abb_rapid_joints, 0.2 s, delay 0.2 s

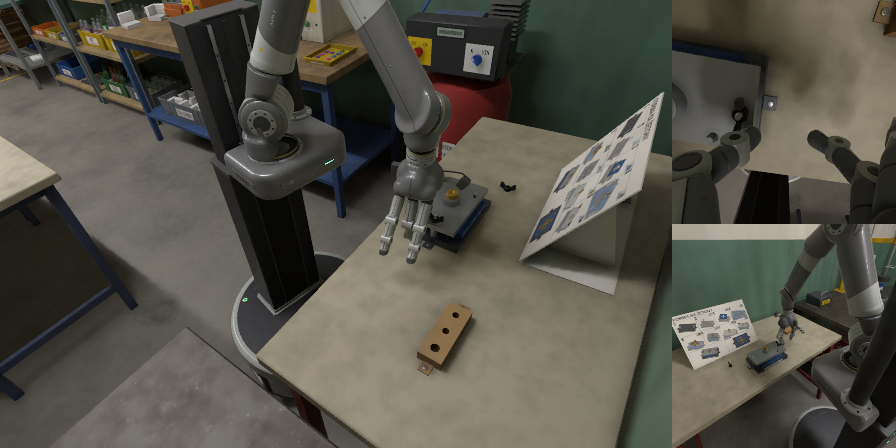R joints -46 18 -32 127 4 44 62, 454 122 91, 1 1 -100, 33 -94 0, 52, tips 0 -38 176, 30 119 162, 0 37 178, -30 124 157. Torso joints 710. Base. Camera 907 -425 725, -62 43 -66, 64 76 -10
MoveAbsJ [-46.0,17.9,-31.9,127.5,4.4,43.8,62.1], vmax, fine, tool0;
g_MoveTo 52.3;
Set_thumb [0.0,-38.2,175.7];
Set_index [30.3,118.9,162.1];
Set_middle [0.0,37.4,178.1];
Set_ring [-30.3,124.4,156.8];
Set_torso [709.9];
Set_base [0.0,0.0,0.0];

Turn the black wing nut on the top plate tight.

MoveAbsJ [-49.6,21.5,-31.2,122.4,5.3,46.5,62.0], vmax, fine, tool0;
g_MoveTo 54.1;
Set_thumb [0.0,-39.3,175.6];
Set_index [30.3,124.4,156.5];
Set_middle [0.0,37.1,178.0];
Set_ring [-30.3,123.7,157.6];
